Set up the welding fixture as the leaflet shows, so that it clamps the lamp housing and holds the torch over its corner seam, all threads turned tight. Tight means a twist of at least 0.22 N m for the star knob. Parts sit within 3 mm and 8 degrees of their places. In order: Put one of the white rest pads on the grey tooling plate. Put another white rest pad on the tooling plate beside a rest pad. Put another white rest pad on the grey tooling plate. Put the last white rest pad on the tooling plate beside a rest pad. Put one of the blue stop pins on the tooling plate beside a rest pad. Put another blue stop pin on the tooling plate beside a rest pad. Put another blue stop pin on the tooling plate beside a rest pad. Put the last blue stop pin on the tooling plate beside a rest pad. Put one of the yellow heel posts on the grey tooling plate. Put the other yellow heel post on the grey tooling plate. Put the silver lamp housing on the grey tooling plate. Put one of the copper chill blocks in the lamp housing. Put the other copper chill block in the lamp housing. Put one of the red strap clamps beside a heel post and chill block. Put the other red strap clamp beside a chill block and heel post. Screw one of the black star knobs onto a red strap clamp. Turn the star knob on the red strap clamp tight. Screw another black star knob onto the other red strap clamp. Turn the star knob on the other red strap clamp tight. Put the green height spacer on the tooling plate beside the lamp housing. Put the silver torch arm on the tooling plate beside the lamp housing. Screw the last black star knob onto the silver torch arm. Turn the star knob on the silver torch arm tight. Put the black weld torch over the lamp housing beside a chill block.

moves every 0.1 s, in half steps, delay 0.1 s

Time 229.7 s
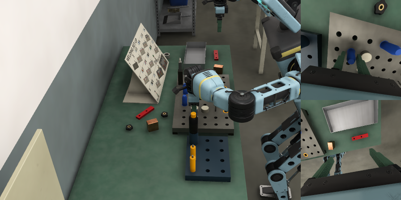C535 R583730744499600500511500599110e647701779 L534770602499600500513500599034e573712533

L499490502
L499472502
L503454499
L507442494e505466494
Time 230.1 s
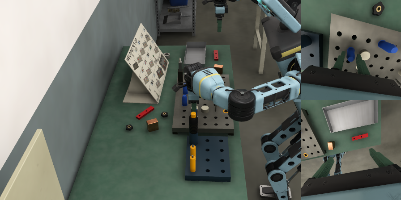C535 R583730744499600500511500599110e647701779 L535765602499600500513500599034e573710533

L518444480500496500500
L539458456500490500500
L553472434498486499500
L555480421500484500500
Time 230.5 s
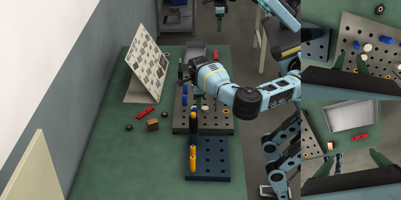C535 R583731744499600500511500599110e647701779 L542755593499600500507501600034e579705523

L551488415501482498508
L543492408499480497500
L527496405498480499500
L510500399500480500500
